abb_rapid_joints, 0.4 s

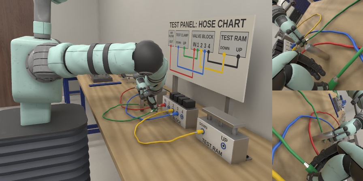R joints 89 60 -95 109 97 -30 -23, 487 -85 49, 32 0 -95, 0 100 0, 8, tips 12 28 105, 19 49 105, 5 49 105. L joints 56 44 -44 97 107 -81 -18, 490 85 42, 11 0 -99, 0 100 0, 13, tips 13 -27 105, 20 -51 106, 6 -53 106. Torso joints 258. Base. Camera 90 -967 411, 32 91 -27, 94 -33 0
T_ROB_R: MoveAbsJ [89.4,60.3,-94.8,109.0,97.2,-30.0,-22.6], vmax, fine, tool0;
T_ROB_R: g_MoveTo 8.5;
T_ROB_R: Set_thumb [12.1,27.9,104.8];
T_ROB_R: Set_index [19.4,48.9,105.5];
T_ROB_R: Set_middle [4.9,48.9,105.5];
T_ROB_L: MoveAbsJ [56.0,44.2,-44.2,97.3,107.2,-80.8,-17.7], vmax, fine, tool0;
T_ROB_L: g_MoveTo 13.0;
T_ROB_L: Set_thumb [12.5,-26.5,104.8];
T_ROB_L: Set_index [20.3,-51.2,106.1];
T_ROB_L: Set_middle [5.6,-53.1,105.6];
Set_torso [257.7];
Set_base [0.0,0.0,0.0];

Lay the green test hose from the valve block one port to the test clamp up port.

T_ROB_R: MoveAbsJ [89.4,60.4,-94.8,109.1,97.0,-30.0,-22.4], vmax, fine, tool0;
T_ROB_R: g_MoveTo 0.0;
T_ROB_R: Set_thumb [13.7,47.6,97.8];
T_ROB_R: Set_index [18.2,40.2,102.2];
T_ROB_R: Set_middle [4.5,40.2,101.2];
T_ROB_L: MoveAbsJ [56.3,41.5,-45.7,89.6,112.4,-82.7,-20.9], vmax, fine, tool0;
T_ROB_L: g_MoveTo 25.3;
T_ROB_L: Set_thumb [12.5,-20.7,104.3];
T_ROB_L: Set_index [20.2,-58.6,105.3];
T_ROB_L: Set_middle [5.5,-58.2,105.4];
Set_base [-0.1,0.0,0.0];
